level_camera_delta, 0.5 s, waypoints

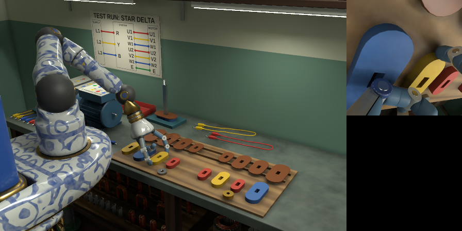R -93 680 1199, 37 89 -27, 72 -46 -52, 74, tips 0 27 98, 48 25 147, -48 25 147. Base. Camera 693, -1 39 92, 100 3 0

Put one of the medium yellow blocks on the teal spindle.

R500490500500500501485t500501502i485495499m514497499 B500500500
